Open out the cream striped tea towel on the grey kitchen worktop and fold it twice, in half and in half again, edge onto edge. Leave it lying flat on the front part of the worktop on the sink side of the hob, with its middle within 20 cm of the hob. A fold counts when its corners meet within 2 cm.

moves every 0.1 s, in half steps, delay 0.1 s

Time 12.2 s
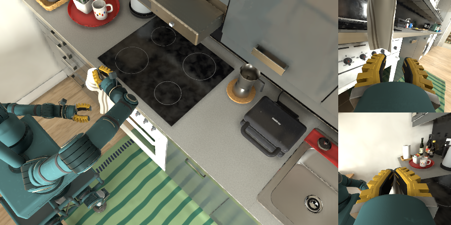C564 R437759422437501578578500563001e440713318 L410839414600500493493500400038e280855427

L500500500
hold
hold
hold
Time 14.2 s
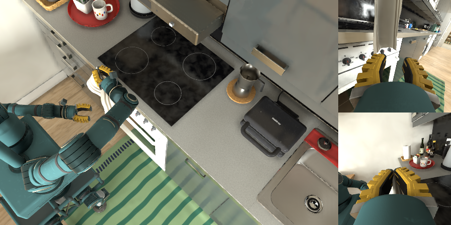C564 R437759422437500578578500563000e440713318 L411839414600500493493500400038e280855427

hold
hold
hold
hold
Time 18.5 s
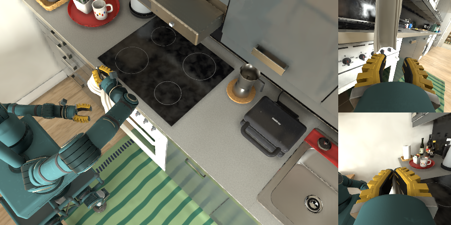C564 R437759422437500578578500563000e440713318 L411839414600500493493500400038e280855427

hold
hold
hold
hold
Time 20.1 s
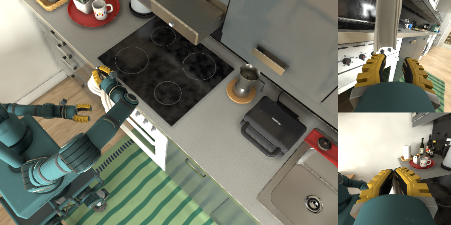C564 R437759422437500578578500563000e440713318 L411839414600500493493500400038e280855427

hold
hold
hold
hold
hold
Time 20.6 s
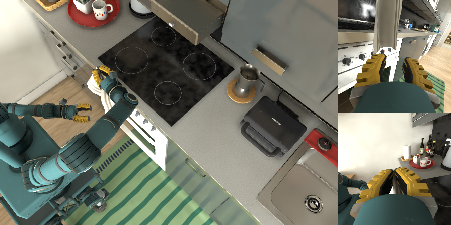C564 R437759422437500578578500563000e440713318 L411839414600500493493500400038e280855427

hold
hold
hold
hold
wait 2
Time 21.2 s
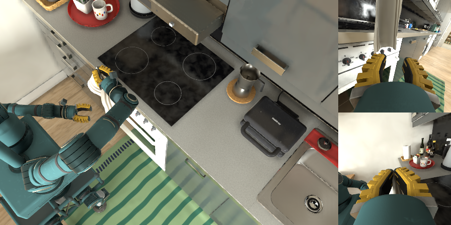C564 R437759422437500578578500563000e440713318 L411839414600500493493500400038e280855427

hold
hold
hold
hold
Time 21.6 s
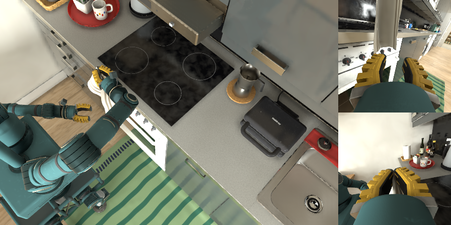C564 R437759422437500578578500563000e440713318 L411839414600500493493500400038e280855427

hold
hold
hold
hold
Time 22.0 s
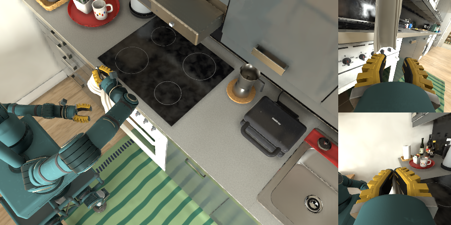C564 R437759422437500578578500563000e440713318 L411839414600500493493500400038e280855427

hold
hold
hold
hold
hold
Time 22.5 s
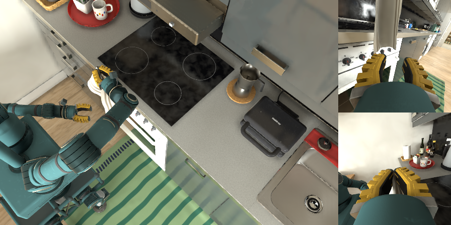C564 R437759422437500578578500563000e440713318 L411839414600500493493500400038e280855427

hold
hold
hold
hold
hold
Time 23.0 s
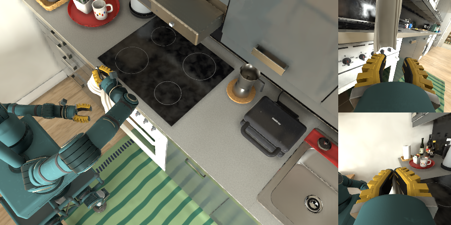C564 R437759422437500578578500563000e440713318 L411839414600500493493500400038e280855427

hold
hold
hold
hold
hold
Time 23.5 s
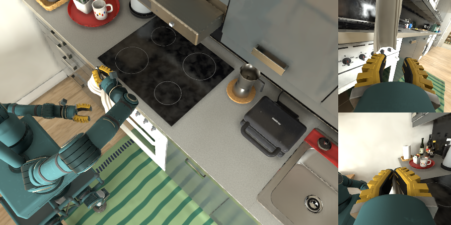C564 R437759422437500578578500563000e440713318 L411839414600500493493500400038e280855427

hold
hold
hold
hold
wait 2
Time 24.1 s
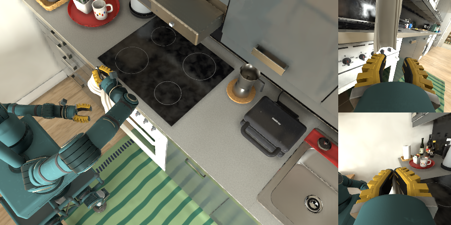C564 R437759422437500578578500563000e440713318 L411839414600500493493500400038e280855427

hold
hold
hold
hold
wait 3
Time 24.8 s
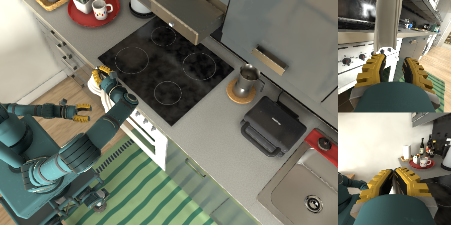C564 R437759422437500578578500563000e440713318 L411839414600500493493500400038e280855427

hold
hold
hold
hold
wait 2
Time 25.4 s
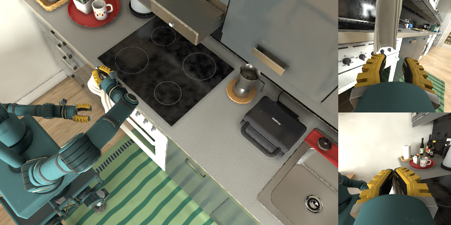C564 R437759422437500578578500563000e440713318 L411839414600500493493500400038e280855427

hold
hold
hold
hold
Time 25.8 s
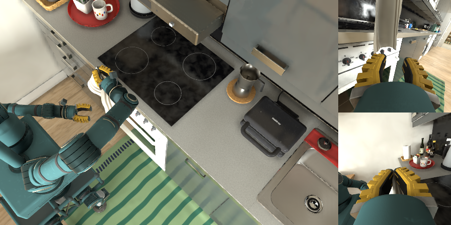C564 R437759422437500578578500563000e440713318 L411839414600500493493500400038e280855427

hold
hold
hold
hold
hold
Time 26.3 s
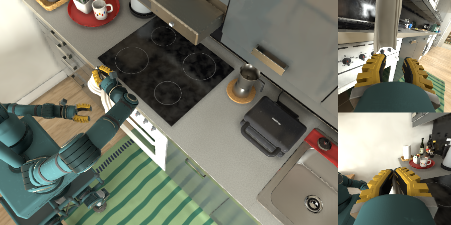C564 R437759422437500578578500563000e440713318 L411839414600500493493500400038e280855427

hold
hold
hold
hold
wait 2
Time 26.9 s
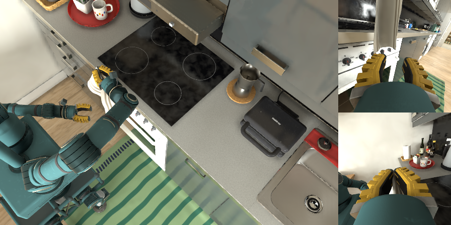C564 R437759422437500578578500563000e440713318 L411839414600500493493500400038e280855427

hold
hold
hold
hold
hold
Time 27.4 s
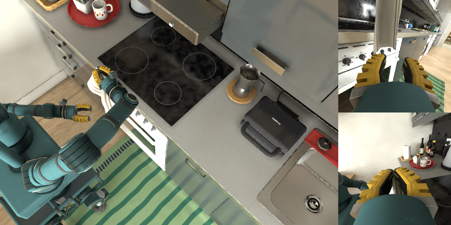C564 R437759422437500578578500563000e440713318 L411839414600500493493500400038e280855427

hold
hold
hold
hold
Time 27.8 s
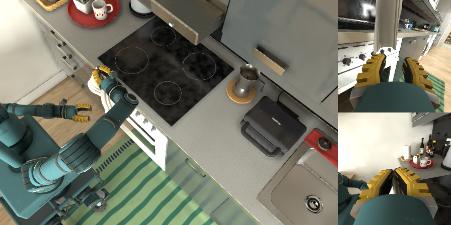C564 R437759422437500578578500563000e440713318 L411839414600500493493500400038e280855427

hold
hold
hold
hold
hold
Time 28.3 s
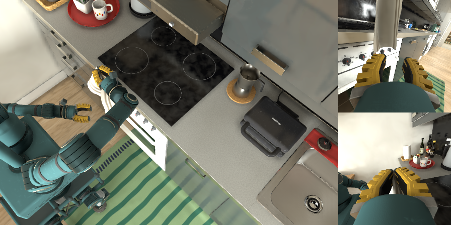C564 R437759422437500578578500563000e440713318 L411839414600500493493500400038e280855427

hold
hold
hold
hold
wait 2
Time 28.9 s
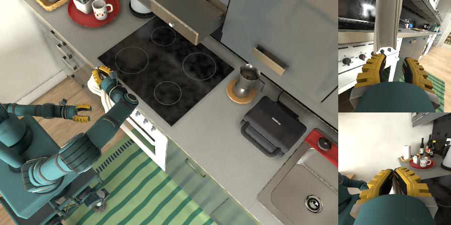C564 R437759422437500578578500563000e440713318 L411839414600500493493500400038e280855427

Le501494512
Le500486525
Le503480533
Le503478533
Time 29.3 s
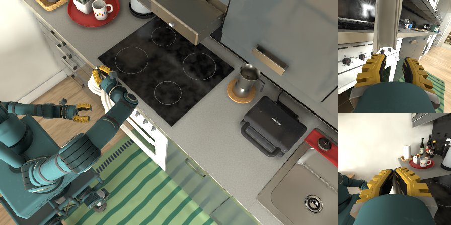C564 R437759422437500578578500563000e440713318 L411839414600500493493500400038e280854430

Le504478534
Le504478534
Le506476535
Le508474536
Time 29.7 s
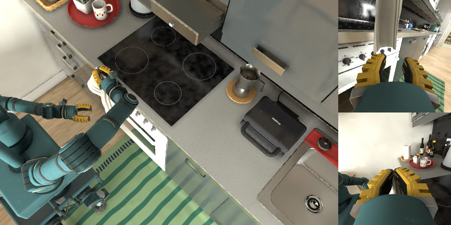C564 R437759422437500578578500563000e440713318 L411839414600500493493500400038e280850437

Le508474536
Le510472540
Le512468541
Le516464543
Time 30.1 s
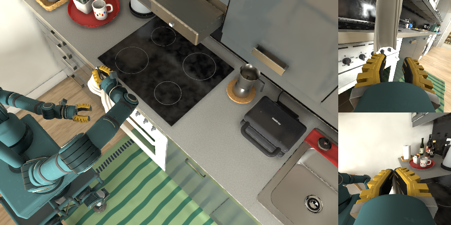C564 R437759422437500578578500563000e440713318 L411839414600500493493500400038e282844444

Le518460546
Le524456549
Le529450552
Le536444556
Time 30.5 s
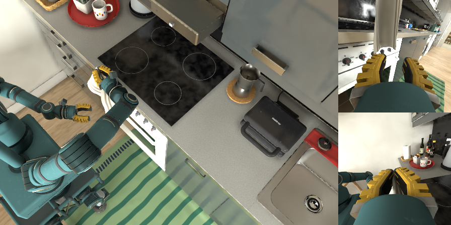C564 R437759422437500578578500563000e441713318 L411839414600500493493500400038e286836454

L500502500e543440555
Le551432557
Le559428555
Le567426549
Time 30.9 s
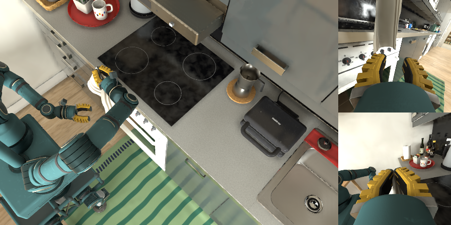C564 R437759422437500578578500563000e440713318 L411839414600500493493500400038e294824465

Le572424543
L503498499500498500500e577426539
L511498497500492500500e569466519
L521498491500484500500e557514503
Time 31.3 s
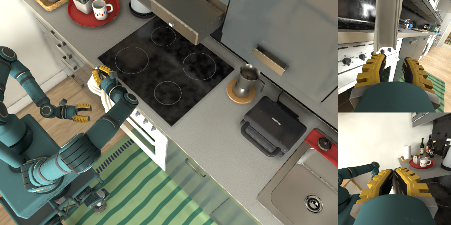C564 R437759422437500578578500563000e441713318 L411839414600500493493500400038e308809474

L534496484500474500500e561558488
L544496481500466500500e578582474
L551496477500462500500
L551496482500466500500e592572463
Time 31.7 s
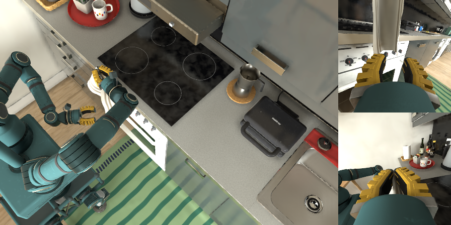C564 R437759422437500578578500563000e440713318 L419838411599500513513500401038e322817473

L546498491499476502500e576540473
L545498501501486503500
L541500508
L540500510500500500462
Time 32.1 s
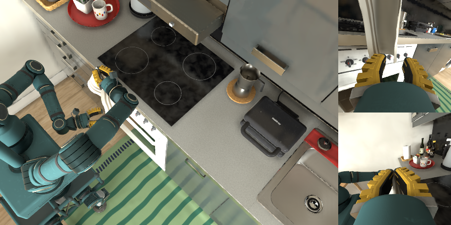C564 R437759422437500578578500563000e440713318 L428838409596500528528500404038e337827468

L538500509
L532500508
R500500500 L520498506
hold
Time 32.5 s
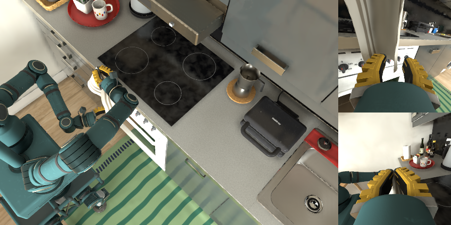C564 R437759422437500578578500563000e441713318 L436838411596500527527500404036e341826467

L500498500
L500496500
hold
L499496502
